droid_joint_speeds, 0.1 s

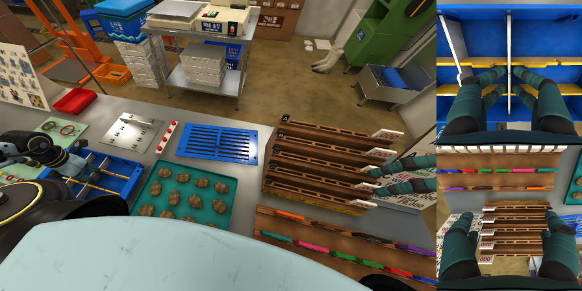R joints 109 90 -71 136 119 -115 -38, 283 -312 313, 0 0 -100, 0 100 0, 112, tips 19 -66 131, 19 66 131, -19 66 131, -19 -66 131. L joints 65 126 -99 119 -91 58 -99, 197 538 42, -1 -1 -100, -1 -100 1, 11, tips 19 14 131, 19 -14 131, -19 -13 131, -19 13 131. Torso joints 685. Base. Camera 124 18 572, 52 14 -84, 25 -97 0

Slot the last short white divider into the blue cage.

[0.00, 0.00, 0.00, 0.00, 0.00, 0.00, 0.00, 0.00, 0.000, 0.000, 0.000, 0.000, 0.000, 0.000, 0.000, 0.000, 0.000, 0.000, 0.000, 0.000, 0.01, 0.22, 0.48, 0.16, 0.25, 0.44, -0.06, 0.90, 0.000, 0.000, 0.000, 0.000, 0.000, 0.000, 0.000, 0.000, 0.000, 0.000, 0.000, 0.000, 0.000, 0.000, 0.000, 0.00]
